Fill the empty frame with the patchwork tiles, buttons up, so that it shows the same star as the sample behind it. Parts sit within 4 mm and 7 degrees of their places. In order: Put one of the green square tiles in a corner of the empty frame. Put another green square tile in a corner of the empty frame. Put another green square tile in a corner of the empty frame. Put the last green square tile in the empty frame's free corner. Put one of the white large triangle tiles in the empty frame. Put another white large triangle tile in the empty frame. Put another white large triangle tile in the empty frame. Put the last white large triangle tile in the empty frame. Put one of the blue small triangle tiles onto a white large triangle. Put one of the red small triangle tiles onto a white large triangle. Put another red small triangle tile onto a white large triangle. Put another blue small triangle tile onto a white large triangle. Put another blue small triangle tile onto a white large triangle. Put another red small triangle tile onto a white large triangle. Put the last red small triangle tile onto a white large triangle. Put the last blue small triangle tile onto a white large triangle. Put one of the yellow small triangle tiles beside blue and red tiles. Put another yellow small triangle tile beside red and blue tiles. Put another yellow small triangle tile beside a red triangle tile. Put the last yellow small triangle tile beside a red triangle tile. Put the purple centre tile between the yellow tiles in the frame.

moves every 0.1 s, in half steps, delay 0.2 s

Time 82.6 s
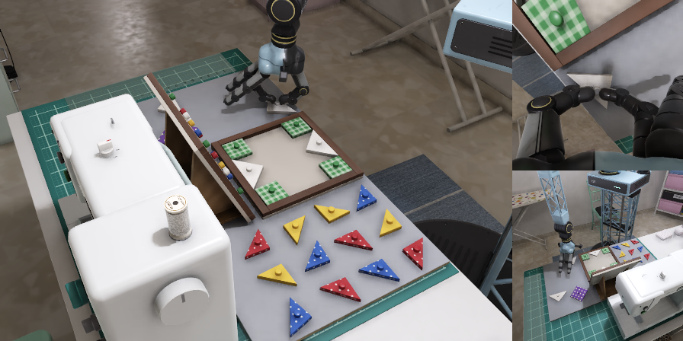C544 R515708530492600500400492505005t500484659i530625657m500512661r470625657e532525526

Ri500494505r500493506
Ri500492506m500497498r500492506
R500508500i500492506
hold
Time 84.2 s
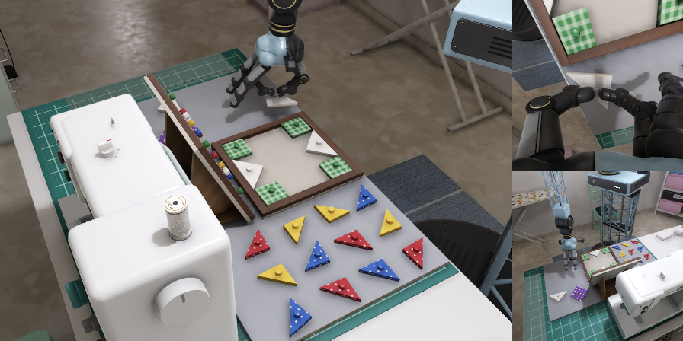C544 R513698522492600498404492472006t500483658i530608669m500512660r470608670e534515520

R488512443500434498500
R485512442500434498500
R488512443500436500500
R490512447498440500500
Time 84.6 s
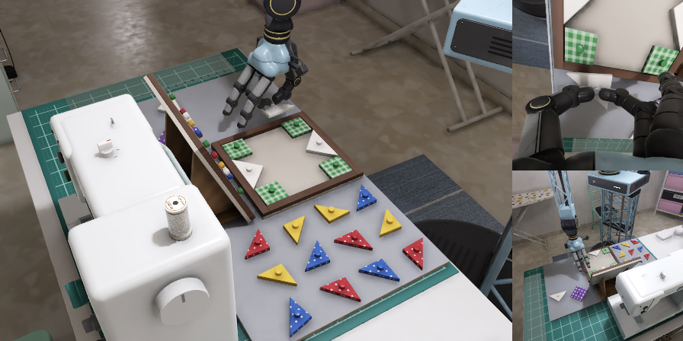C544 R510697511495600495427493432006t500483658i530608669m500512660r470608670e532515515

R492514453498448500500
R494516462500456500500
R496522472500468500500
R498526480500478500500
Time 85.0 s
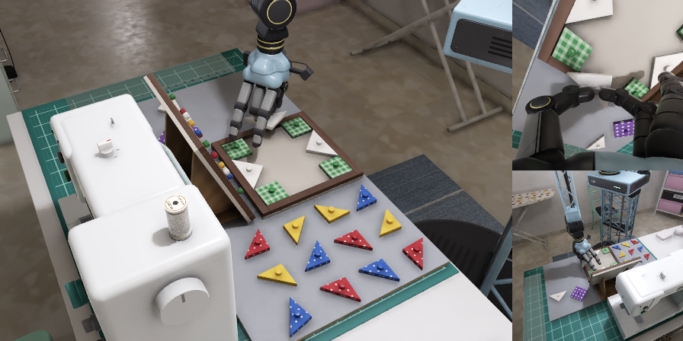C544 R508698500497600493459492409005t500483658i530608669m500512660r470608670e530517512

R498528492498488500500
R497524497500494500500
R500518498500498500500
R500514498
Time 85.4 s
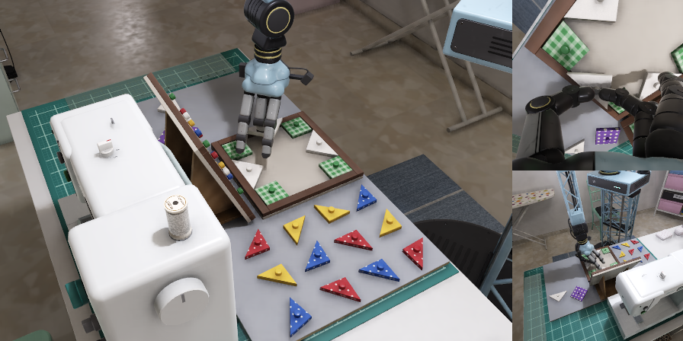C544 R508701497498600492473492404005t500483658i530608669m500512660r470608670e528520511

hold
hold
hold
R502514500
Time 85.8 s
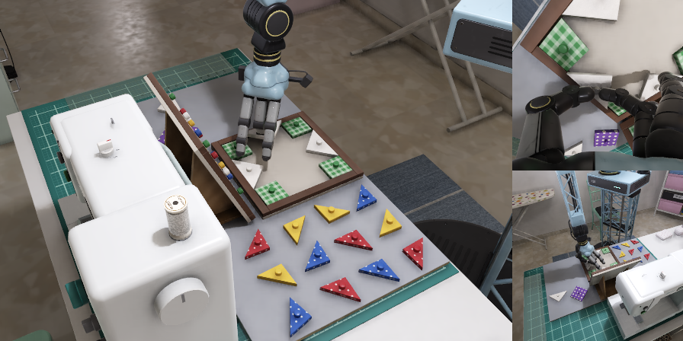C544 R508702497498600492473492404005t500483658i530608669m500512660r470608670e527521510

R502518500
R502522500
R498522500
R498522502
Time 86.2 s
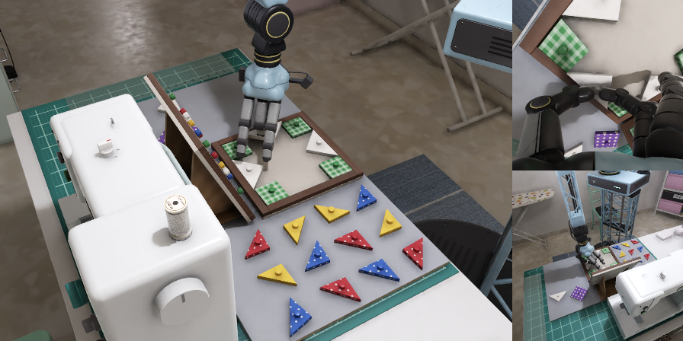C544 R508704497498600492473492404005t500483658i530608669m500512660r470608670e526522510

R497520505
R498518502
R498518502
hold
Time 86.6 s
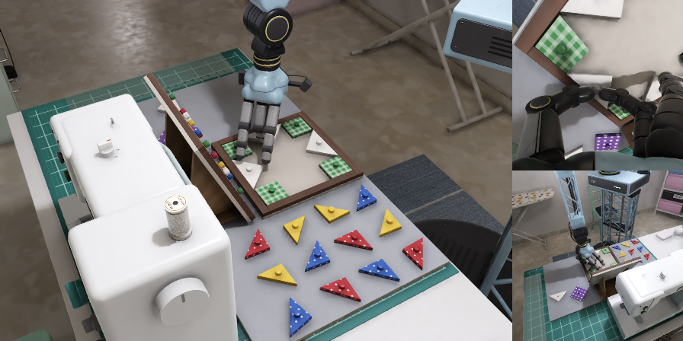C544 R507706497498600492473492404005t500483658i530608669m500512660r470608670e526524510

hold
hold
Rt500501499m500498499
R500508500t500500499m500499500
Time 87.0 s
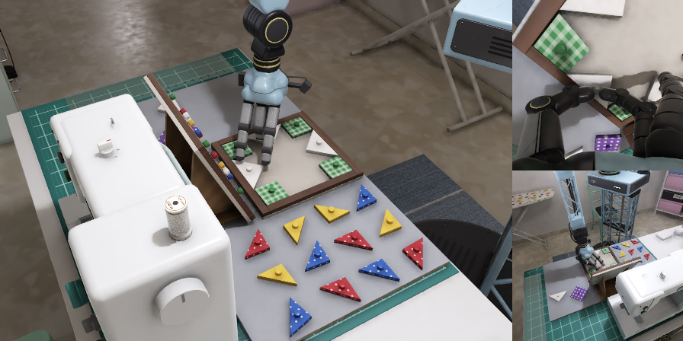C544 R507706497498600492473492404006t500483658i530608669m500512660r470608670e525524510

R500506500t500499500m500501500
R500502500
R500496498t500498500m500502500
R498488500500498500500t500495500i500508495m500506500r500508494
R485486507500492500500t500493500i500512492m500508500r500512491
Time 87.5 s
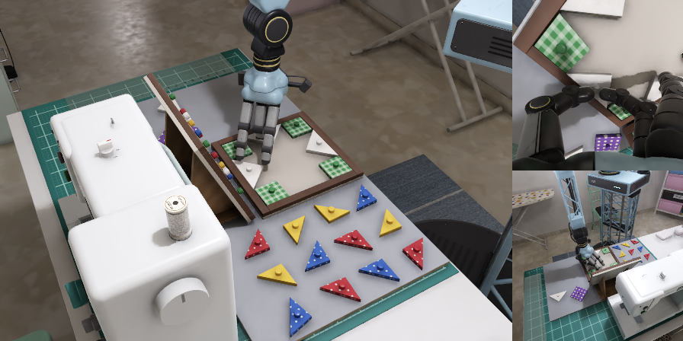C544 R507705497498600492473492404007t500483658i530608669m500513660r470608670e526523510

R467488519500482500500t500495500i500512491r500513490
R444494535500468500500i500510493r500509493
R426498547500458500500i500506495r500506495e539530606
R413500560500450500500i500504497e541548614
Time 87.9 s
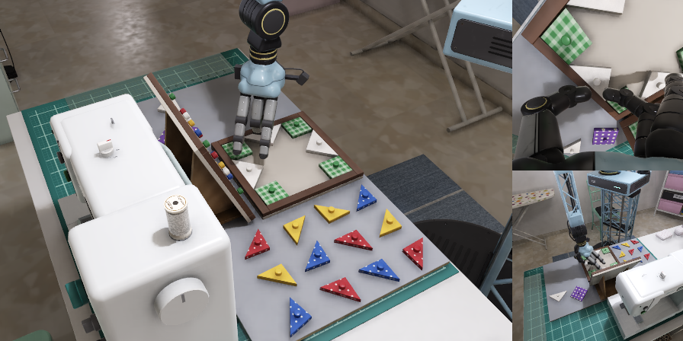C544 R503701500498600493481492402020t500477658i530619662m500520660r470620661e530522519

R408502567498446500500i500502498e540560610
R401506571498444500500e533570595
R398512567500442500500e522580573
R395512562500442500500e509584551
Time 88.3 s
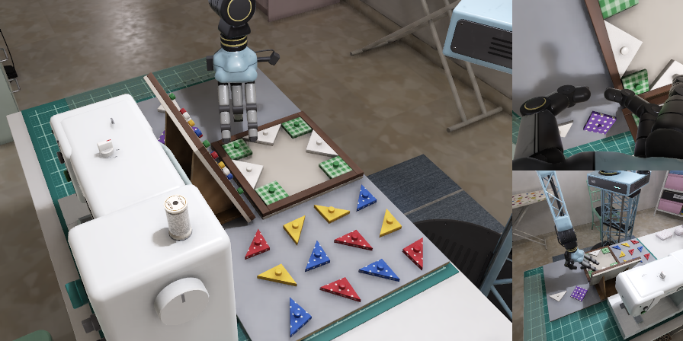C544 R486699512502600492517492402021t500476657i530624658m500521660r470624658e538533541

R394508560500442502500e499580531
R395506554500444502500e491576514
R398510541500448502500
R412516527500456502500
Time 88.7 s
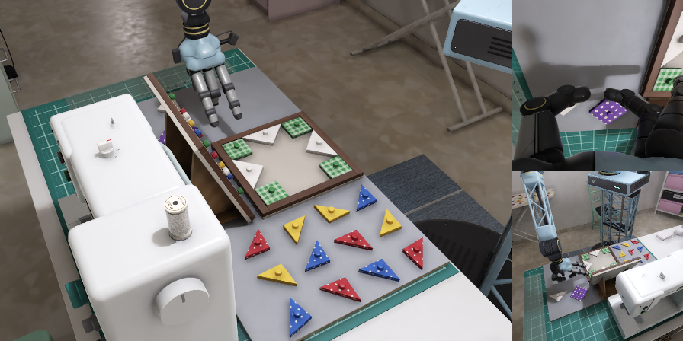C544 R465699525505600493554491417021t500476658i530624657m500521660r470624657e539550549

R429522520500464502500
R452532513503474503500
R467538507503484503500
R482540502502492502500
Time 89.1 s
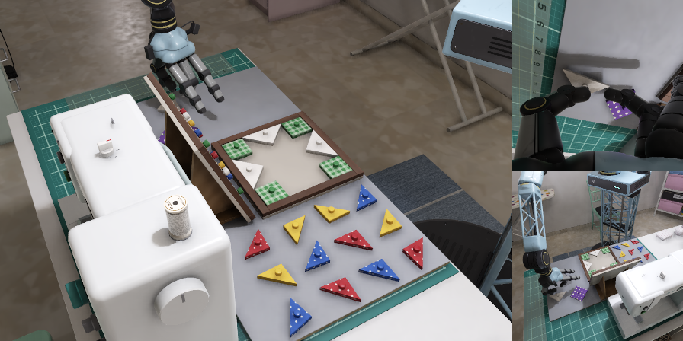C544 R449700531507600494576490436021t500476658i530624657m500521660r470624657e535563546

R492532500502496502500
R498522500
R500514500
hold
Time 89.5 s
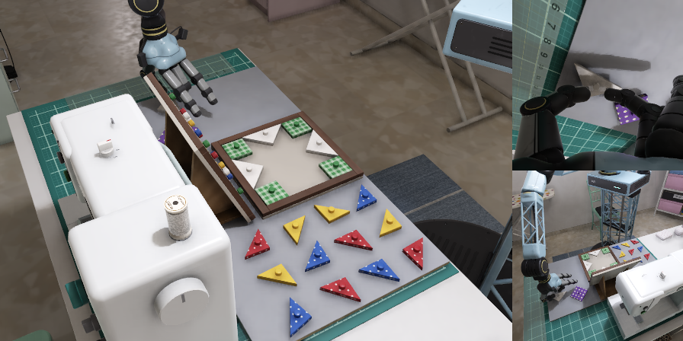C544 R446705531507600495580492441021t500476658i530624657m500521660r470624657e533568544

hold
hold
R502520498t500502500m500498500
R502528498t500505500m500495500
R502528498m500495500
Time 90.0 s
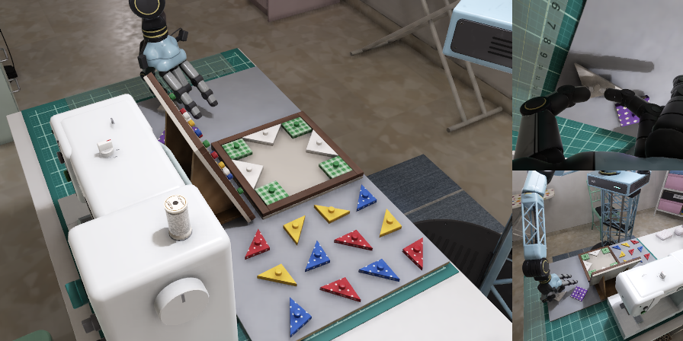C544 R445706531506600496580492440021t500476658i530624657m500521660r470624657e533568543

R500518498t500504500m500495500
Rt500503500m500495500
Rt500503500m500495500
Rt500503500m500495500
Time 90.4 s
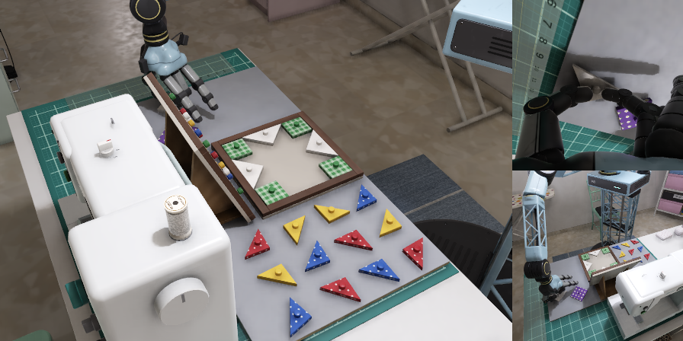C544 R446708531506600496580492440011t500481658i530624657m500516660r470624657e532570543

Rt500504500m500495500
Rt500499500m500499500
Rt500501499i500498502m500497498r500498502
Rt500501498i500495504m500496497r500493506
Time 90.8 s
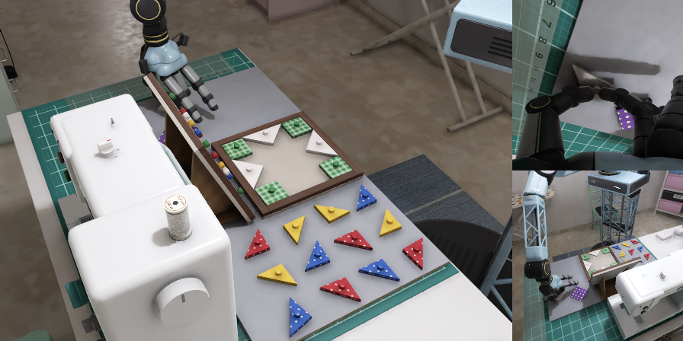C544 R446708531506600496580492440005t500483658i530624657m500512661r470624657e532570543

Rt500503499i500494505m500496498
R500506500t500503499i500493506r500493506
R500500500i500494505r500494504
R500494500i500493505
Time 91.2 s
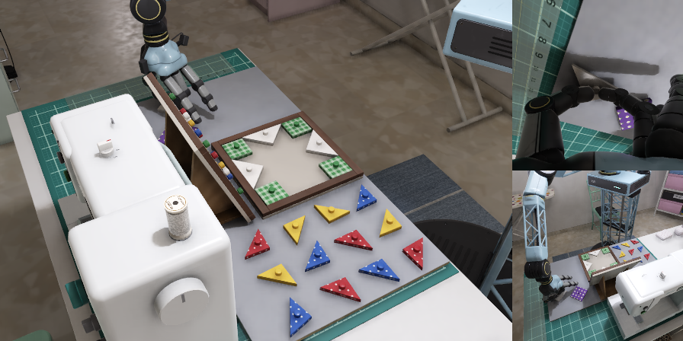C544 R446708531506600496580492440006t500482658i530619661m500511660r470618662e532570543

R509484494498504500500i500492505r500498501
R523472485498510500500i500493504r500495503
R547466471500520500500
R571470458500532500500e524416517
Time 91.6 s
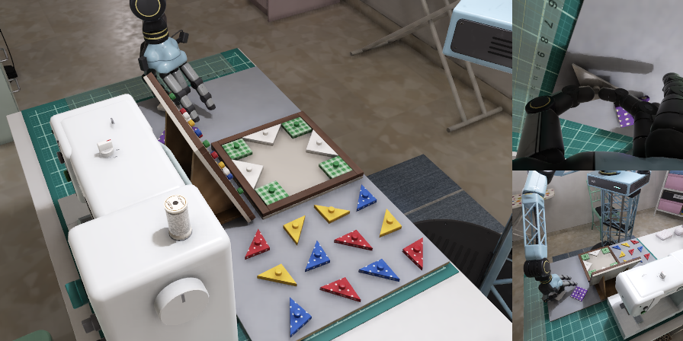C544 R447705530506600495579492439005t500483658i530611667m500511661r470613666e534564544

R589482446500540498500
R599496439500544498500
R604506434500548498500
R605512428498548498500
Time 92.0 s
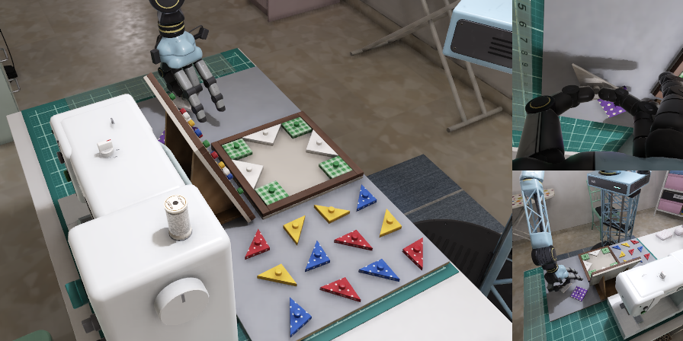C544 R461698521504600494563493423005t500483658i530608669m500511661r470609669e537546545

R605512426498548498500
R602512423498548498500
R598510421500548498500
R590508425500544498500
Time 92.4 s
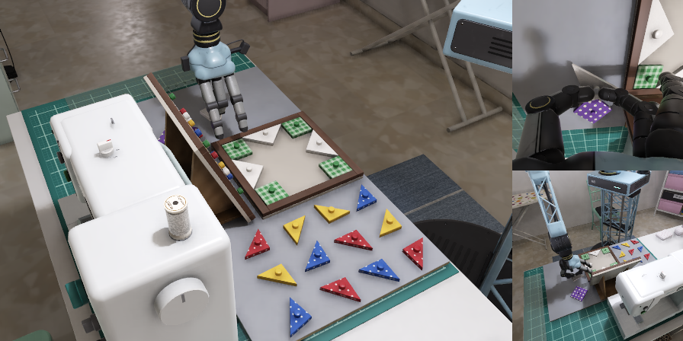C544 R481698507502600493534493406005t500483658i530608669m500511661r470609669e536531536

R583508431500540498500
R572508437500536498500e473462404
R563508439500532498500
R557508443500528498500
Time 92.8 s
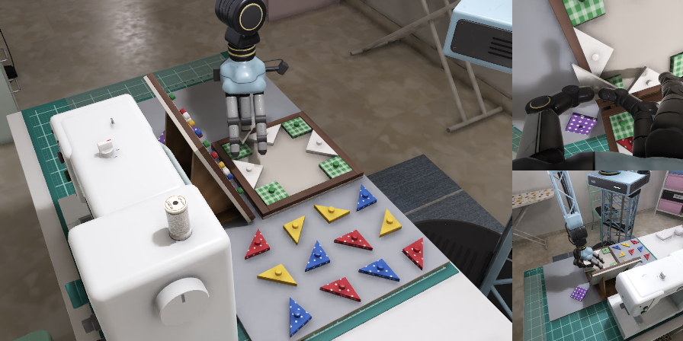C544 R499698492500600492504492400005t500483658i530608669m500511661r470609669e529520514

R557510443500528498500
R557508443500528498500
R559508444500528498500e486488380
R560508438502532500500e490494379
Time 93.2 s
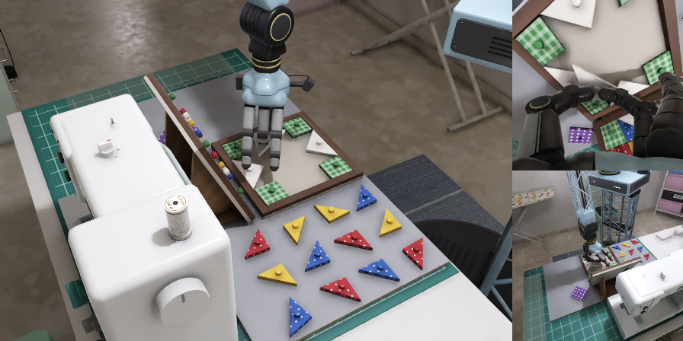C544 R510698480499600492483492402005t500483658i530608669m500511661r470609669e524515492

R560510426502536500500e492498381
R559512422502538500500e496502380
R556516426502534500500e499508390
R538520449500524500500
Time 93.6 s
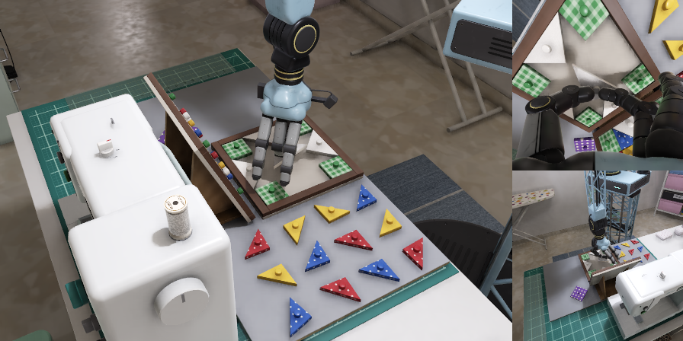C544 R522698467497600492461492408005t500483658i530608669m500511661r470609669e523514468

R525526466500516500500
R513530477500508500500
R507528486500504500500
R503520495
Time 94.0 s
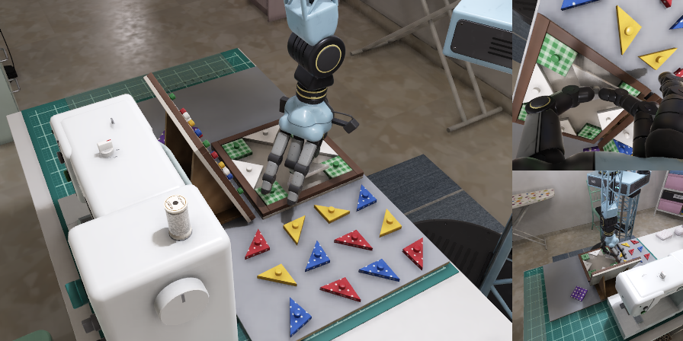C544 R528700458496600494447492415005t500483658i530608669m500511661r470609669e522518456

R502514502
hold
hold
hold
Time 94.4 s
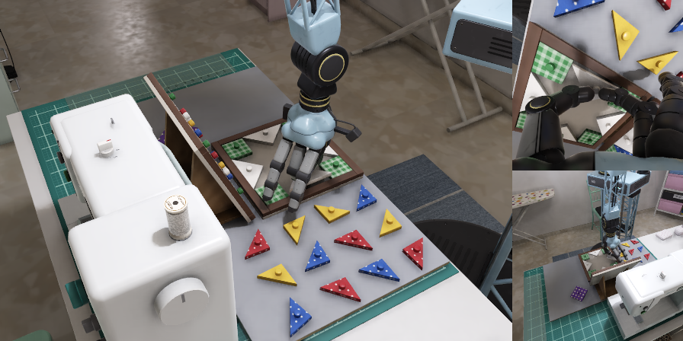C544 R529702456496600494446492416005t500483658i530608669m500511661r470609669e521519455

R500514500500502500500
R498520500
R500524500
R500524502
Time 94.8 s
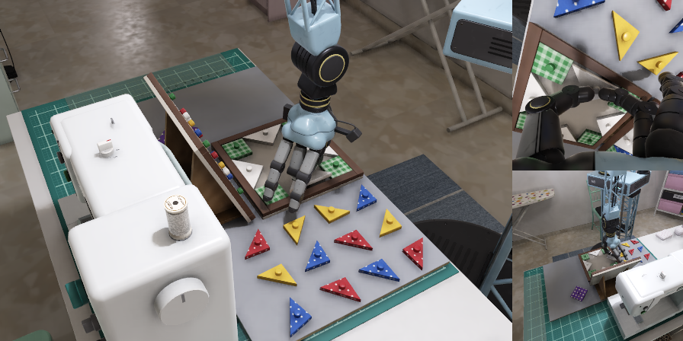C544 R529703456496600494446492416005t500483658i530608669m500511661r470609669e521520455

R502522500
R502520498
R501520496
R500518498
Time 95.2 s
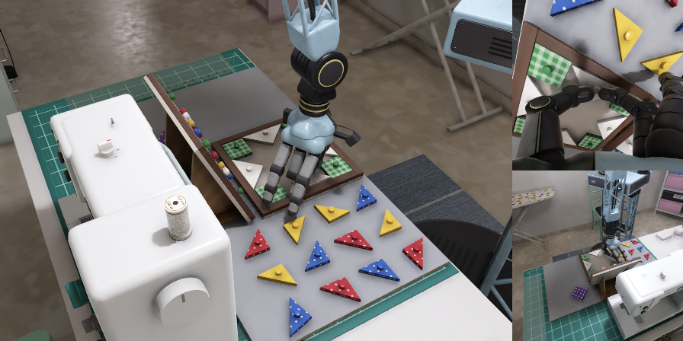C544 R529706456496600494446492416005t500483658i530608669m500511661r470609669e520523455

hold
hold
Rt500501499m500498499
R500510500t500500501m500499500
R500508500t500499500m500501500
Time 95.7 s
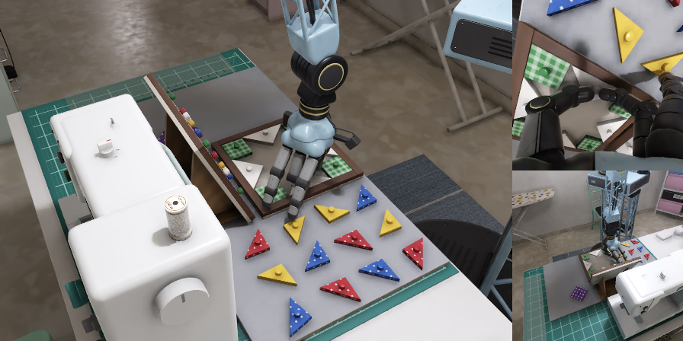C544 R529706456496600494446492416006t500482658i530608669m500511660r470609669e519524454

R500504500
R502496502t500498500m500502500
R504488501t500496500i500506496m500506500r500506496
R512486497500492500500t500494500i500510494m500508500r500511493
R519488494500480500500i500513491m500508500r500512491
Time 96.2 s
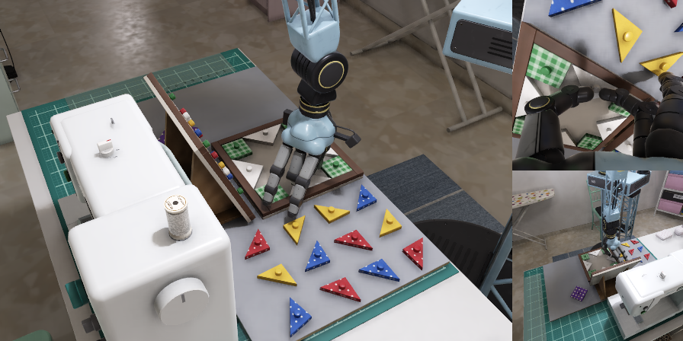C544 R530704456496600494446492416009t500481658i530609668m500514660r470609668e520521455

R534494488500466500500t500498500i500510492r500509493
R546498484500456500500i500506495r500505496
R555500480500446500500i500504497r500505496
R558502477500440500500r500505496
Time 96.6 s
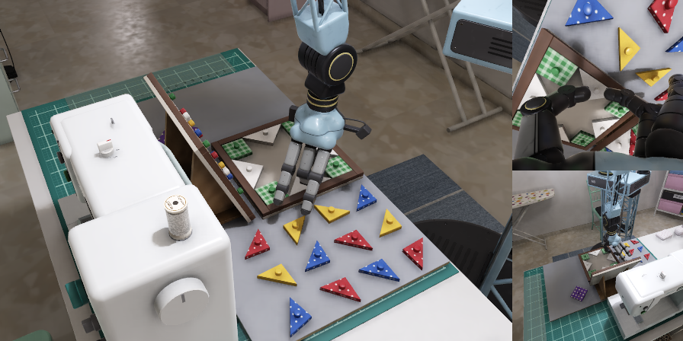C544 R536701454497600493464492407021t500477658i530622659m500521661r470620661e523518449

R562504476500438500500i500501499
R563506478500440500500
R561508481502442500500
R555512482502446500500
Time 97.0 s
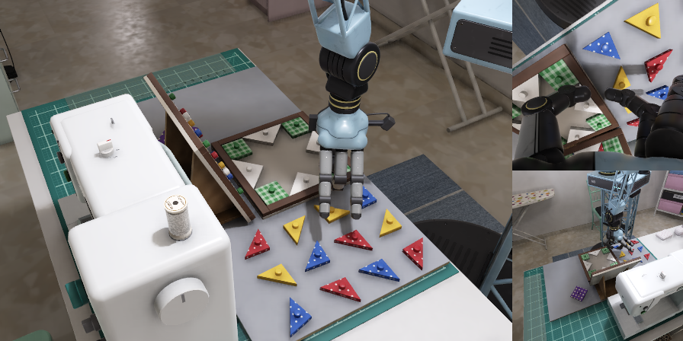C544 R548699449500600492505492400021t500477658i530624658m500521661r470624657e526520434

R548516485500454500500
R541522489500464500500
R529532494500474498500
R518538496502484500500
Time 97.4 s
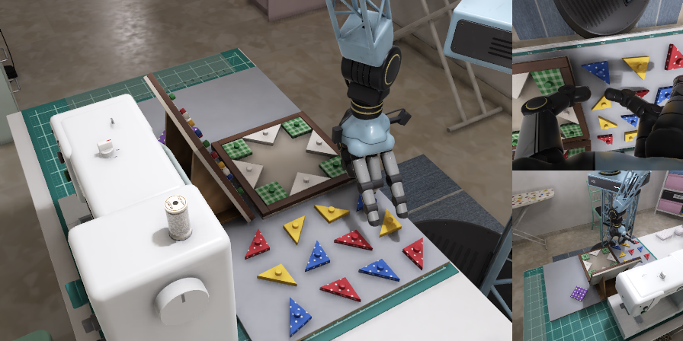C544 R558700446503600492537492408021t500477658i530624657m500521661r470625657e530525418

R508536500500492500500
R504528501500496500500
R502520502
R500514500
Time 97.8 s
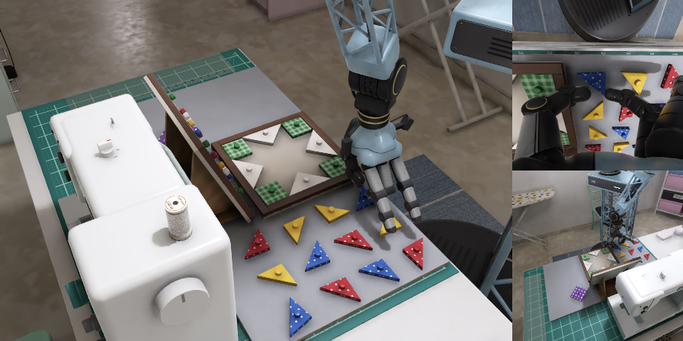C544 R560705446504600493545492411021t500477658i530625657m500521661r470625657e530532413

hold
hold
hold
R504520499t500504500m500496500
R506530501t500505500m500494500
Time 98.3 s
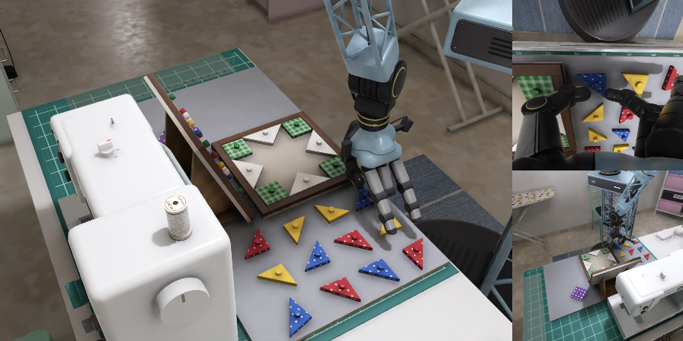C544 R560706446504600493545492411021t500477658i530625657m500521661r470625657e530532412

R506528501
R502518502t500504499m500494499
Rt500503499m500494499
Rt500503500m500495500
